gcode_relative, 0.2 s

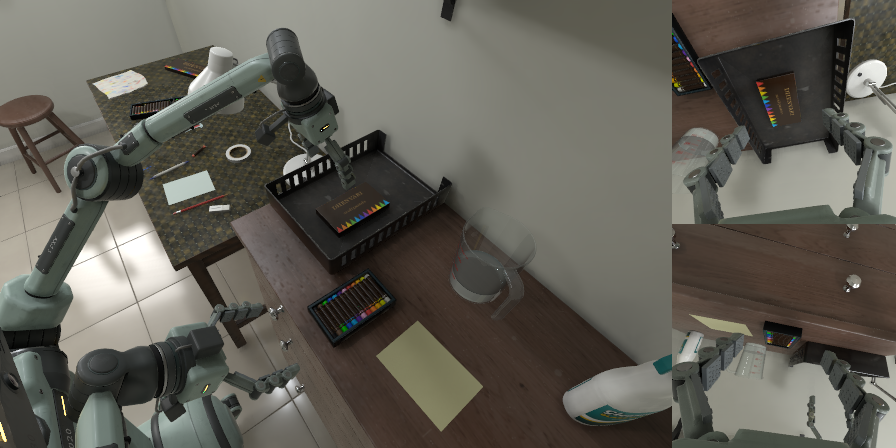R 446 -72 1023, 79 0 -62, 0 100 0, 108. L 692 131 1112, 28 0 -96, -4 100 -1, 104. Camera 407 -307 1579, 35 52 -78, 82 -57 0

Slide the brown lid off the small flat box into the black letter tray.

M2
